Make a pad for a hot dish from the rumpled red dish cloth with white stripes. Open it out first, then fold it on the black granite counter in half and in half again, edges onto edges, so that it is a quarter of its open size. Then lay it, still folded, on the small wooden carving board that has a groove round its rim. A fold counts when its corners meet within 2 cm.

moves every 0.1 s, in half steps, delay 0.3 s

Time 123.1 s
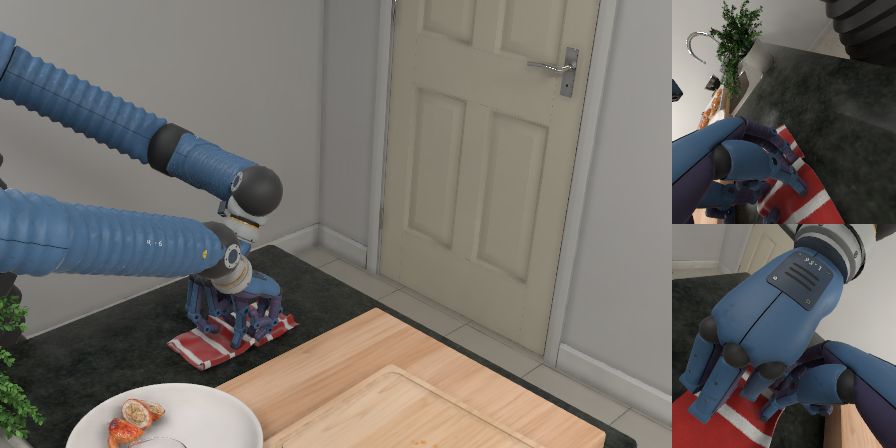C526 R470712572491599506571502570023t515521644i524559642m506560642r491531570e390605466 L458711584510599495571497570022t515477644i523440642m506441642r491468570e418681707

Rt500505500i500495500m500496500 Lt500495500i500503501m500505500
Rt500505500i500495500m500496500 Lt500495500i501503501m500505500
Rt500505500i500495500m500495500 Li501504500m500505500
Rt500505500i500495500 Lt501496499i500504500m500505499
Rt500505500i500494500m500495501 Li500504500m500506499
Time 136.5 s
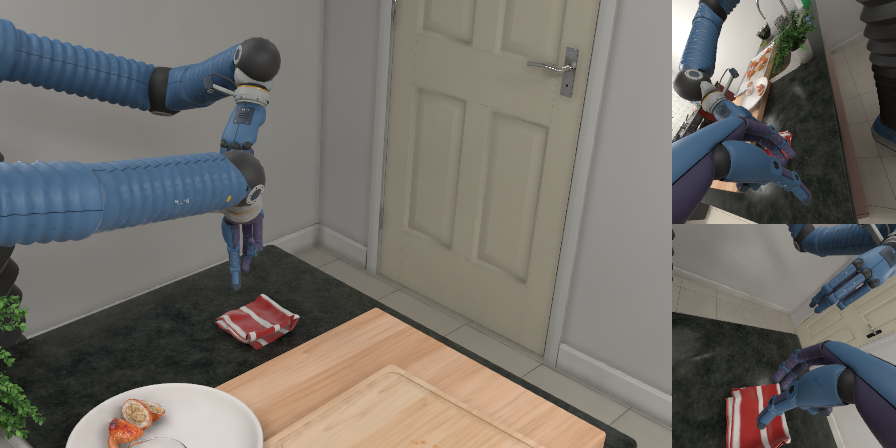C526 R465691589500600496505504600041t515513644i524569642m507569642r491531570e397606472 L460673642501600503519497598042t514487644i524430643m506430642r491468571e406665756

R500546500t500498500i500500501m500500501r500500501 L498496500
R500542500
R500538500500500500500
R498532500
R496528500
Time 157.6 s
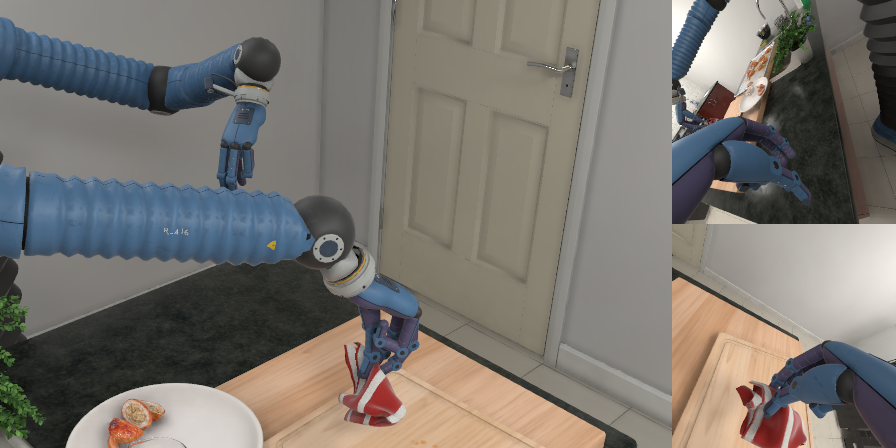C526 R521673495495600499596505529003t512526644i524543643m506545642r491536558e382597460 L460673642501600503519496598042t514487644i524430643m506430642r491468571e405664756

R528496452498520498500
R516498471498512500500
R505498488498506500500
R500494498
R498494504498500498500
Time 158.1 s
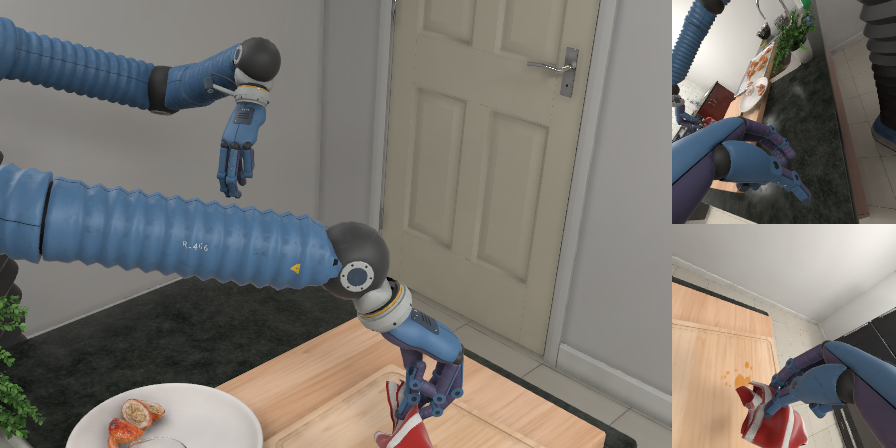C526 R532674476495600500600505505003t512526644i524543643m506545642r491536558e389598466 L460673642501600503519496598042t514487644i524430643m506430642r491468571e405664756

hold
hold
hold
hold
hold
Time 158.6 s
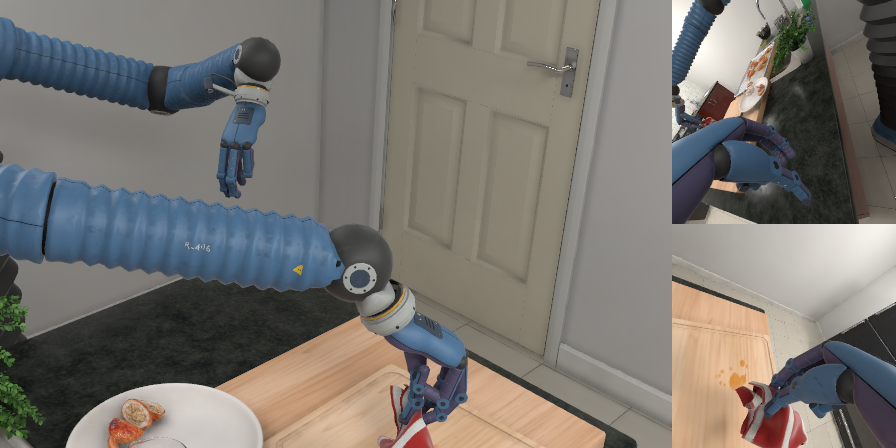C526 R532674475496600500600504504003t512526644i524543643m506545642r491536558e389598466 L460672642501600503519497598042t514487644i524430643m506430642r491468571e405664756

R496494504
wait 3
R496502506
R493514513
R492528521
R490538527
R491544539e513514511
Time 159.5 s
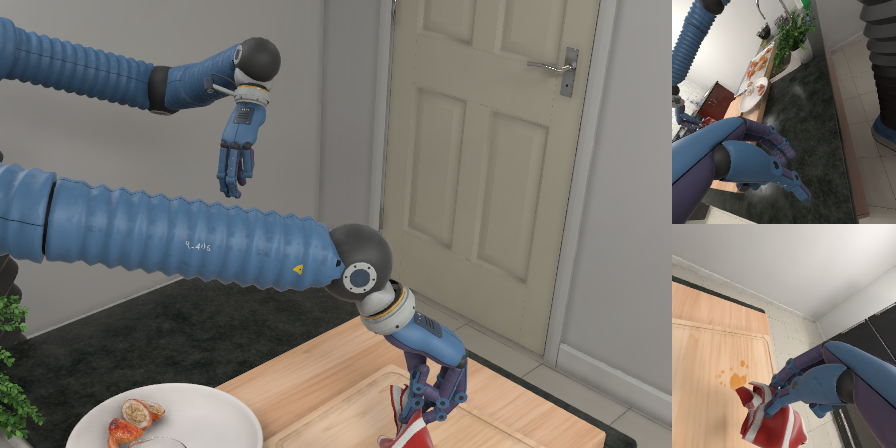C526 R532675476496600500600504504003t512526644i524543643m506545642r491536558e389598466 L460672642501600503519497598042t514487644i524430643m506430642r491468571e405664756

R491548545e515510515
R492544553502500500500
R492538553
R494534549
R495530542
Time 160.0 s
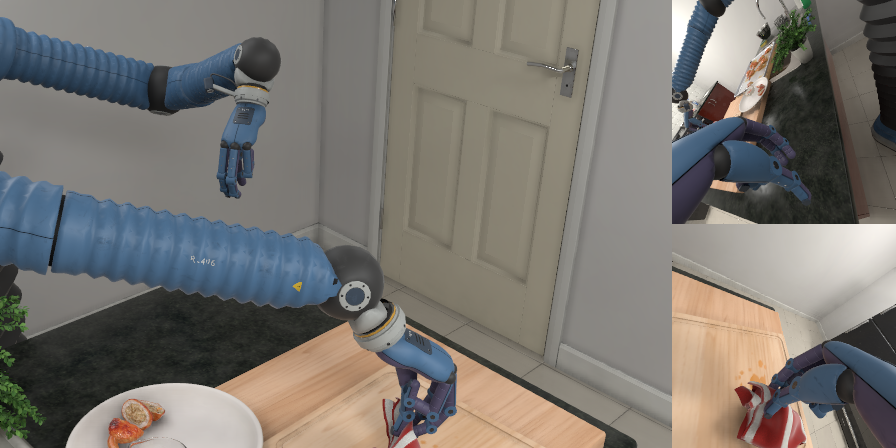C526 R531686483496600499600504504003t512526644i524543643m506545642r491536558e391600467 L460672642501600503519496598042t514487644i524430643m506430642r491468571e405664756

R496524532
R498518524
R497512514e515506515
R497508510
hold
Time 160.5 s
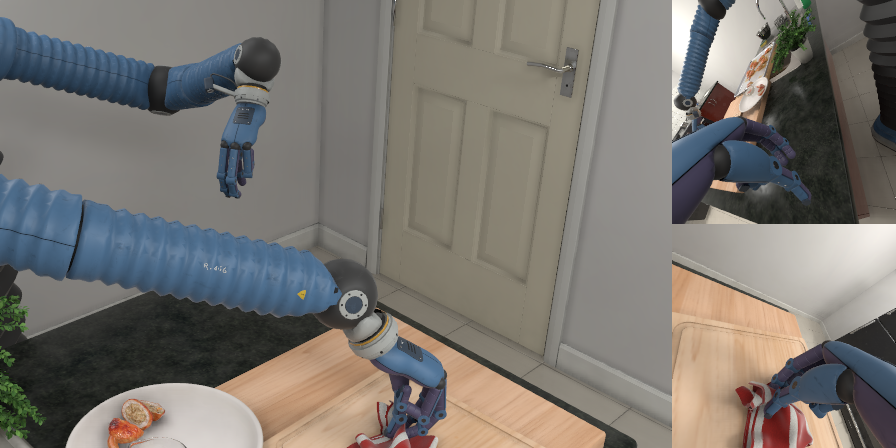C526 R530696495496600500600504504003t512526644i524543643m506545642r491536558e393603469 L460672642501600503519497598042t514487644i524430643m506430642r491468571e405664756

hold
hold
Rt504520499m499491495
Rt504510500i499500498m500501498r500499502
Rt503492501i502521501m500518500r500498506
Rt503479499i502532500m500531500r500496511
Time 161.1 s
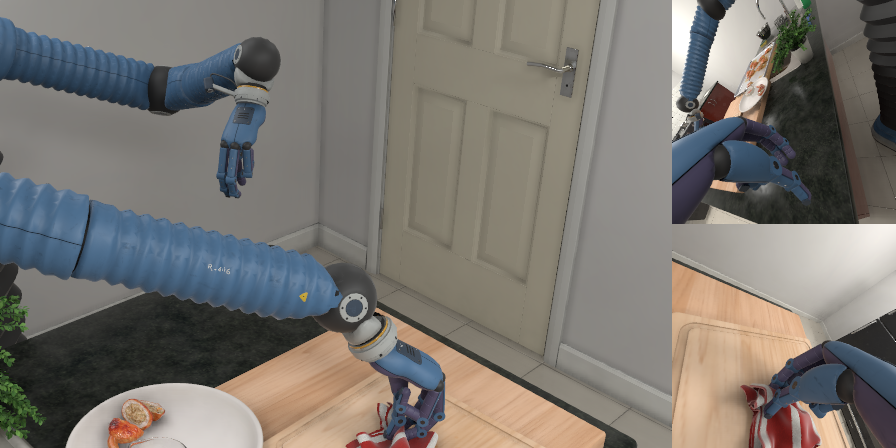C526 R530698497496600500600504504003t511526644i524543643m506545642r491536558e395602470 L460672642501600503519497598042t514487644i524430643m506430642r491468571e405664756

Rt502475499i500526500m500527501
Rt502479497i497523497m500518500r500498506
Rt501487498i496516498m500511500
Ri497513498r500500501
Rt500498500i500503501m500503501
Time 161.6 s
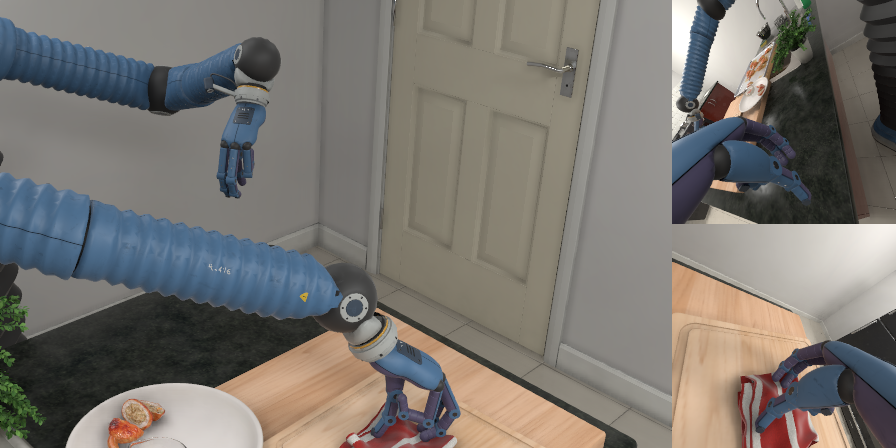C526 R530698497496600501600504504057t515503643i524575642m506575642r491531569e395602470 L460672642501600503519497598042t514487644i524430643m506430642r491468571e405664756

Rt500511502i501493501m500495500r500501498
Rt500520503i501487500m500491499r500500496
Rt500521503i500487499m500490498r500500496
Rt500516502i500491499m500492499r500501496
Rt500510501i500494500m500494500r500501496
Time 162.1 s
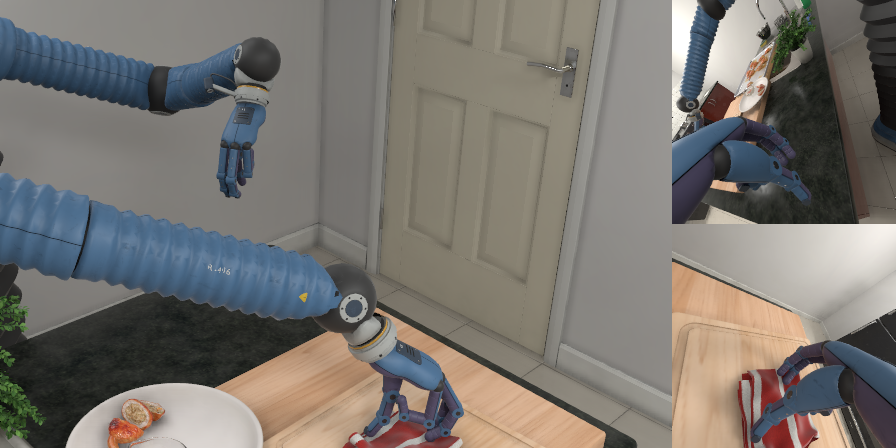C526 R530698497496600500600504504062t515502643i523582642m506577641r491532569e395602470 L460672642501600503519497598042t514487644i524430643m506430642r491468571e405664756

Rt500504500m500496501
Rt500501500i501498501m500498501r500501497
Rm500499501r500501497
Rt501500500r500501498
Rr500500501
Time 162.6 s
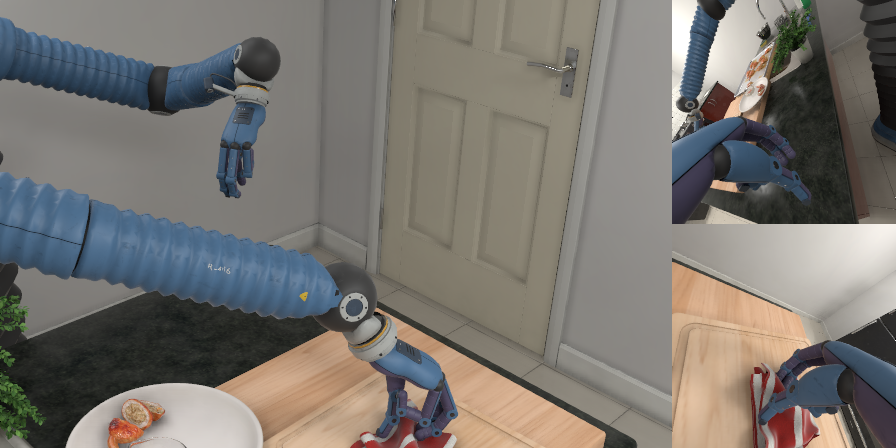C526 R530698497495600501600504504036t515517645i523569641m506566640r491533563e395602470 L460672642501600503519497598042t514487644i524430643m506430642r491468571e405664756

Rt500499500m500500501r500500503
Rr500499504
Rr500499504
Rr500499503
Rt500499499r500499503
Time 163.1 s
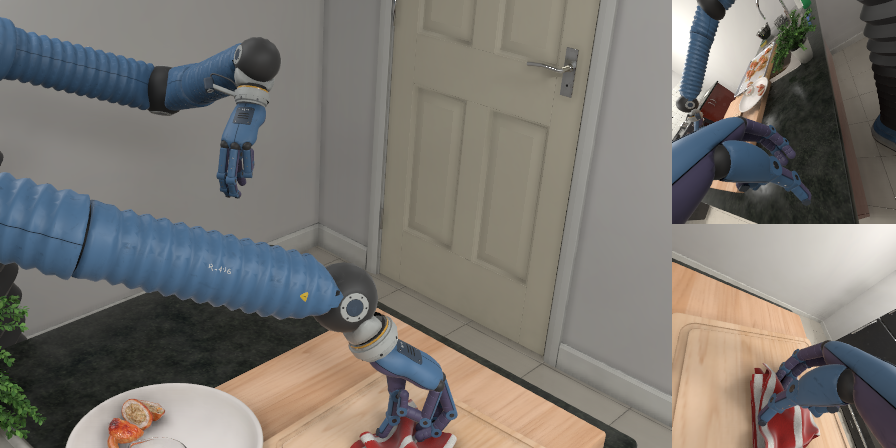C526 R530698497496600501600504504036t515516645i524569641m506565642r491533563e395602470 L460672642501600503519497598042t514487644i524430643m506430642r491468571e405664756

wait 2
Rr500500501
Rm500499500
R496498500r500500501
R496492500
R496480500i500499500
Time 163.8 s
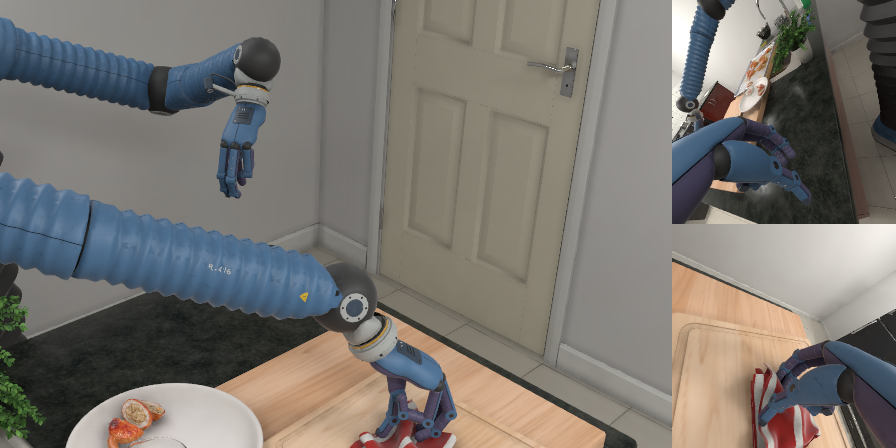C526 R530698497496600501600504504036t515516644i524569641m506565642r491532568e395602470 L460672642501600503519497598042t514487644i524430643m506430642r491468571e405664756

R496460502t500499500
R494436504
R489414511t500497500i500502501m500506501r500500502e492466499
R485402513t500494500i500506501m500510501e490458499
R485404515t500491499i500509500m500512500
R485420515t500491499i500509500m500509500
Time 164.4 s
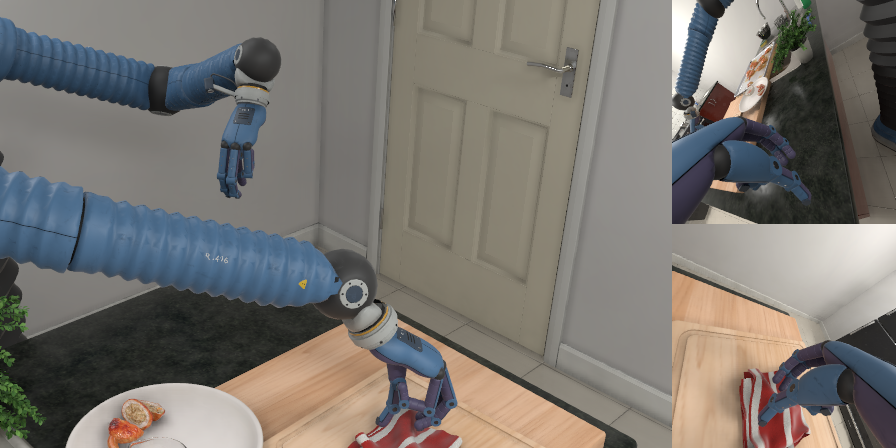C526 R530691497496600500600504504036t515515644i524568641m506564642r491532569e393600469 L461673642501600503519496598042t514487644i524430643m506430642r491468571e405664756

R487442511
R491460509m500502500
R494478504
hold
hold
